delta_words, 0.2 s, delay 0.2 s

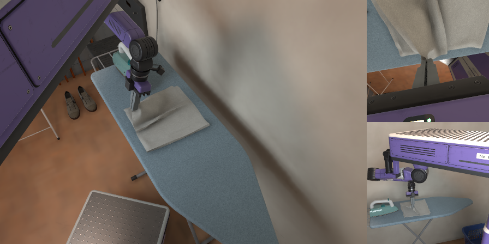R -203 833 717, -25 96 -15, 56 2 -83, 2. Camera 1814, -1 79 61, 100 1 0

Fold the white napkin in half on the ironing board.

R right 11 up 21 near 7 tipaway 0 close 2
